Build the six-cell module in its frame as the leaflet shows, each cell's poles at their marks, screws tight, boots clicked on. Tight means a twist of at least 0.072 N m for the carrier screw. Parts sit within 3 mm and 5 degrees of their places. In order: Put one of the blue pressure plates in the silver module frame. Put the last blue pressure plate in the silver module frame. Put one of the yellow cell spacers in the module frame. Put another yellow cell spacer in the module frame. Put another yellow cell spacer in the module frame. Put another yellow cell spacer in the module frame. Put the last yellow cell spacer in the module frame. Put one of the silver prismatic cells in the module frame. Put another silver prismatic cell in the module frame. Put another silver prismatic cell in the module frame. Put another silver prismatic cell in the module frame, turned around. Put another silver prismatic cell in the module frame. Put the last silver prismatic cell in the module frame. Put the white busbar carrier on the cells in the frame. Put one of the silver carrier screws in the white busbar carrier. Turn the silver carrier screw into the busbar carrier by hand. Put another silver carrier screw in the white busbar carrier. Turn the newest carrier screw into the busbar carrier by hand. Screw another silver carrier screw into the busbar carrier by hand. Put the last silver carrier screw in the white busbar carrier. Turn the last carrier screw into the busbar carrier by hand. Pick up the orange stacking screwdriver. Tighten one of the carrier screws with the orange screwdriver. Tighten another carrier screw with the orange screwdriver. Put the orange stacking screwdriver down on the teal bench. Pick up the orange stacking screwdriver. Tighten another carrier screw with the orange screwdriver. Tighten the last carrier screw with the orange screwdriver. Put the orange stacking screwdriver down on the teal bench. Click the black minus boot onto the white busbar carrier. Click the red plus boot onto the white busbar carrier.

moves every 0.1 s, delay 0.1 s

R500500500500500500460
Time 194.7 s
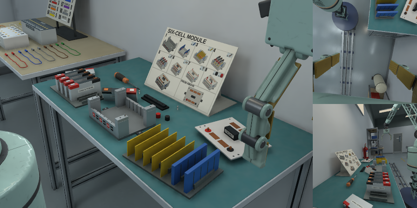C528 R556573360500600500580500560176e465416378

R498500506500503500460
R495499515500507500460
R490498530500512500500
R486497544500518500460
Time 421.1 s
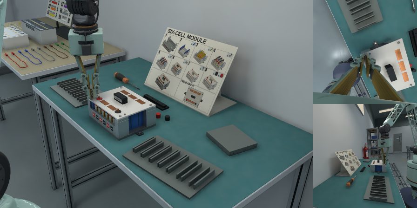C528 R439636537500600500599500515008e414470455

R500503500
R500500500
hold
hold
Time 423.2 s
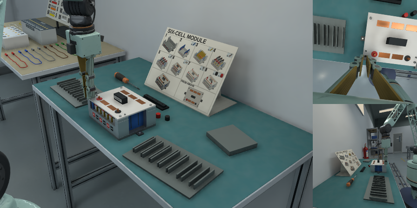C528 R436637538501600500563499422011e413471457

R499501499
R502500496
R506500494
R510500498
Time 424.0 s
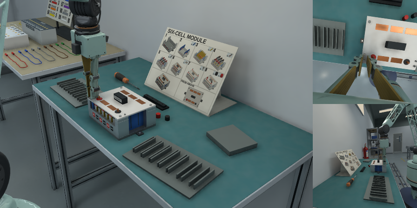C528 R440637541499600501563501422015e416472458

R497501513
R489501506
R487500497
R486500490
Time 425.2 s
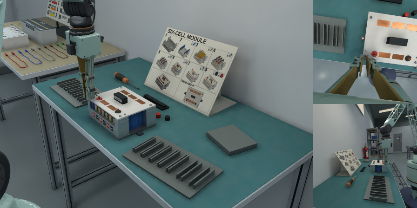C528 R436637538500600500563500422012e413470456

R510500498
R514500503
R517501507
R518501510
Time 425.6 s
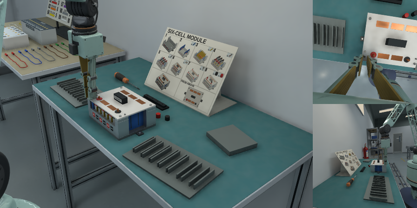C528 R438637539499600500563501423015e415471457

R508501512
R498501514500500499506
R489501506
R486501498501500500500
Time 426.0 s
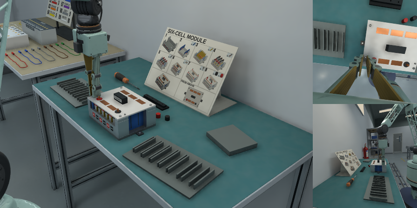C528 R440637543501600499563499423015e415473461

R483501493
R483501490
R493500488
R504501487
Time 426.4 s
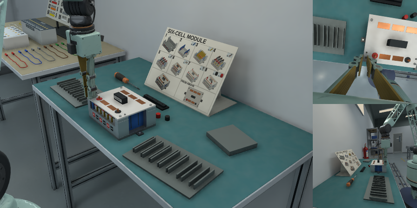C528 R435637539502600500563499422012e413471457

R511500494
R514500503
R517501507
R515501509
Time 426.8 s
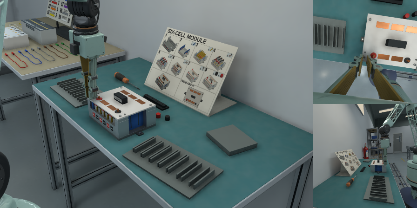C528 R439637540498600500563502423015e415471457

R505502511
R495502512
R488501506
R486501498
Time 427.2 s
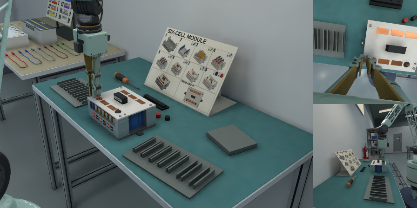C528 R440637543501600498563498423015e415473461

R483501493
R485501492
R493501489
R504501488
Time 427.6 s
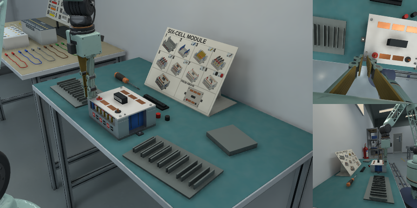C528 R435637539501600500563499422013e413471457

R511501494
R514500503
R517501508
R515501508
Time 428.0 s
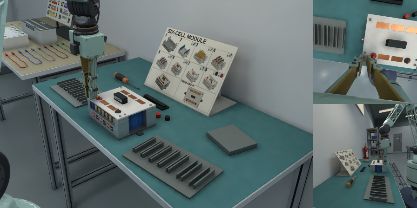C528 R439637540498600501563502423015e415471458

R505501510
R495501512
R488501506
R486501498
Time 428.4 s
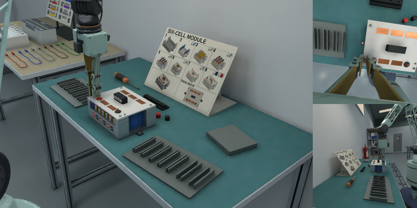C528 R440637543501600498563498423015e415473461

R484501493
R485500492
R493501488
R504500488
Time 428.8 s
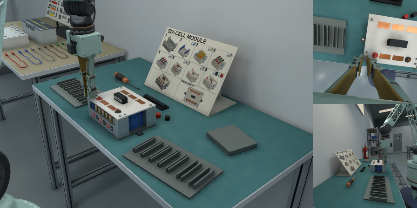C528 R436637539501600500563499422013e413471457

R511500494
R514500502
R516501507
R515501509
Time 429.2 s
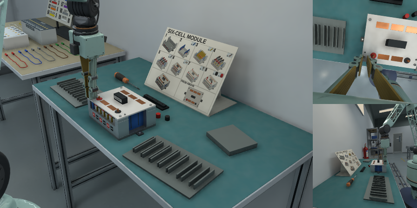C528 R439637540498600501563501423015e415471457

R506501511
R496501512
R488501506
R486501498
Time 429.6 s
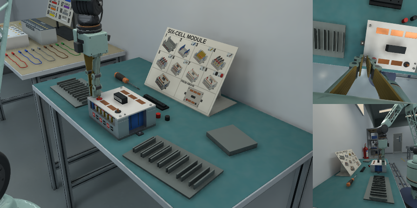C528 R440637543501600498563498423015e415473461

R484500493
R484500492
R493501489
R504501487
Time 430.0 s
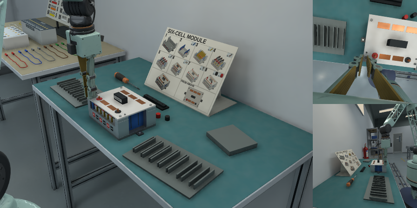C528 R436637539503600500563499422013e412471457

R510500493
R514500502
R517501507
R514501508
